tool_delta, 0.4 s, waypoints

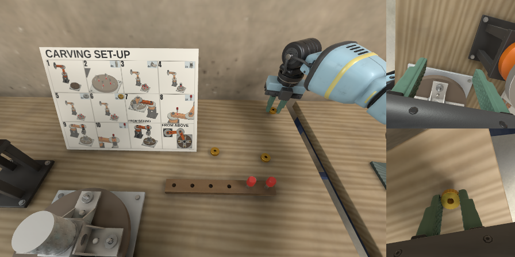R 297 431 457, 0 100 0, 98 0 -22, 25. L -480 261 51, -1 100 1, 2 -1 100, 68. Base. Head 0 50. Camera 468, 0 77 64, 100 0 0

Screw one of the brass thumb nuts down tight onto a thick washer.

R394409455501499464475 L500500500 B500500500 E501500
